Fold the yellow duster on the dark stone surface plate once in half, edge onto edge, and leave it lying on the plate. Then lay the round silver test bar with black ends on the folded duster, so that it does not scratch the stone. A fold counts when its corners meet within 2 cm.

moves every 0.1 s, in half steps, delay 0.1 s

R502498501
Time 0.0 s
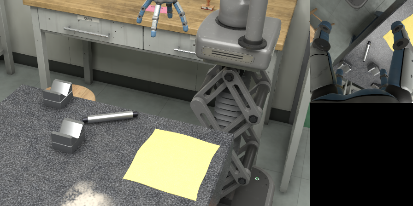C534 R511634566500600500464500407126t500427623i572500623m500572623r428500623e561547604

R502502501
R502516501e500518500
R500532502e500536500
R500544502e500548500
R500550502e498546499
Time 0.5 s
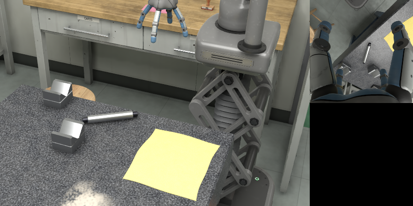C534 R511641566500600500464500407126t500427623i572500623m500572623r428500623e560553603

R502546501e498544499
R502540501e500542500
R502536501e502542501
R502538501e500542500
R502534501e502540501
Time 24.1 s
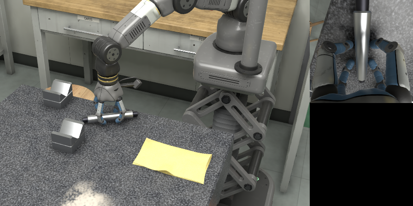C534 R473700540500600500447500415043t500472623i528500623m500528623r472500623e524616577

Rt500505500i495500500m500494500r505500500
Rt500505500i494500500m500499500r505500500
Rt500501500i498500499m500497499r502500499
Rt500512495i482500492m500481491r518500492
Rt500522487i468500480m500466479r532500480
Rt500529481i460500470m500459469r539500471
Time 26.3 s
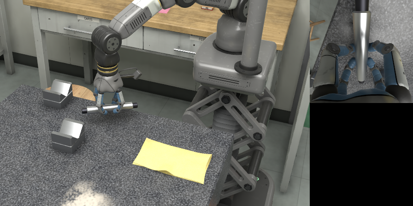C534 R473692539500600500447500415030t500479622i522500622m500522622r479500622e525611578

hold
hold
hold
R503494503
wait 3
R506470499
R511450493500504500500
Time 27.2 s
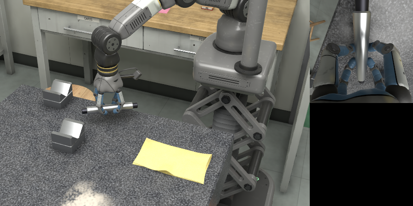C534 R473691540500600500447500415030t500479622i522500622m500522622r479500622e525610578

R531440474498512500500
R552444454498518500500
R569464437498522500500
R573484430498526500500
R577492427498528500500
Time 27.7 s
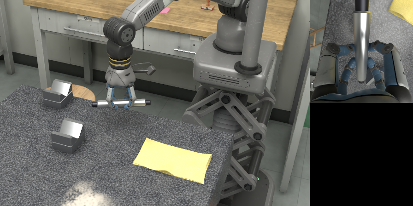C534 R486682526500600499433499425030t500479622i522500622m500522622r479500622e533604573

R577492427498528500500
R577492429498528500500
R576492432498528500500
R575494430498528499500
R575496430498528499500
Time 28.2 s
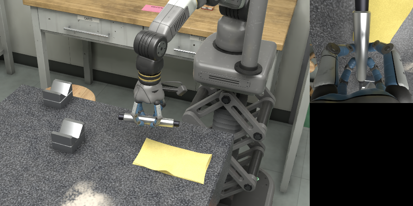C534 R506682506499600498416498446030t500479622i522500622m500522622r479500622e543607563

R572508432498526500500
R563524441498522500500
R542548463498516500500
R519564487
R504554499
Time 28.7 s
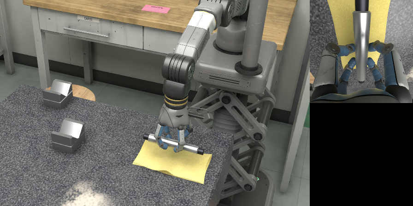C534 R520693493498600497408497461030t500479622i522500622m500522622r479500622e549619555

R501532504
R501518504
R501514504
R501504504
hold
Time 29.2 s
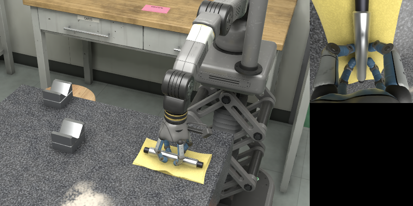C534 R520700493498600497408497461030t500479622i522500622m500522622r479500622e549623555

hold
hold
R501498504
hold
R501498504
hold
hold
R500494502
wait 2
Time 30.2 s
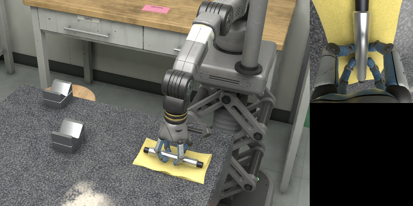C534 R520700493499600497408498461030t500479622i522500622m500522622r479500622e548624554

hold
R501492504
hold
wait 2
R502498501t500520489i471501483m501471483r528501484
Rt500506498i491500497m500490497r509500497
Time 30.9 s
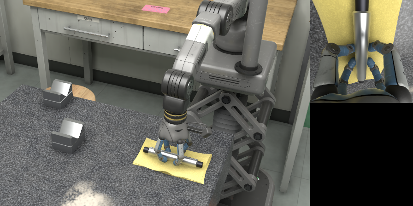C534 R520700493499600497408497461030t500479622i522500622m500522622r479500622e548623555

Rt500499500i501500500m500501500r499500500
Rt500497500i503500500m500503500r497500500
Rt500495500i505500500m500505500r495500500
Rt500491500i508500500m500508500r492500500
Rt500491500i509500500m500509500r491500500
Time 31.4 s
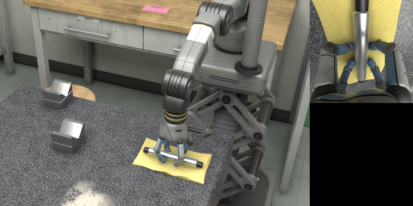C534 R520700493498600497408497461042t500472622i528500623m500528623r473500623e548624554

Rt500495500i505500500m500505500r494500500
R501494504t500494500i507500500m500507500r492500500
R501480504
R501464504
R503448505
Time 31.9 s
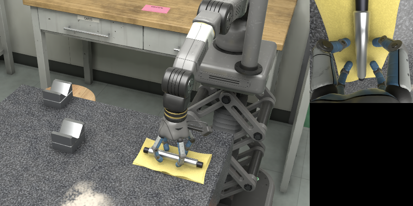C534 R520696493498600497408497461060t500463623i537500623m500537623r463500623e549621555

R504438509t500493500i507500500m500508500r493500500
R509428518m500507500
R513420526
R517414533i503500500
R517416535
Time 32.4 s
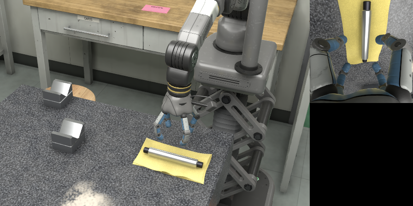C534 R522677498498600496408497461074t500457623i543500623m500543623r457500623e551604561

R514432530
R510454522
R505476511
hold
hold
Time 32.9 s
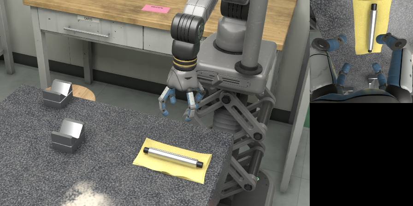C534 R524666502498600497408497461074t500457623i544500623m500544623r456500623e553596565

hold
R503498503
hold
hold
hold
R500498502
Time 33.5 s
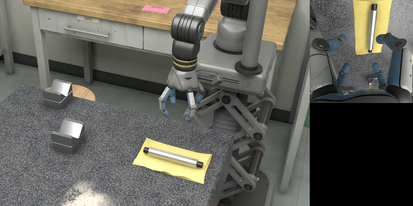C534 R524666502498600497408497461074t500457623i544500623m500544623r456500623e553595565

hold
hold
hold
hold
hold
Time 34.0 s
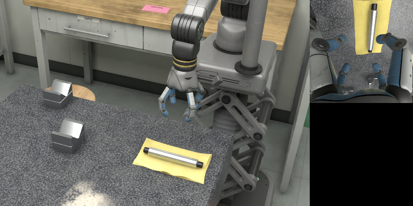C534 R524666502498600497408497461074t500457623i544500623m500544623r456500623e553596565

done
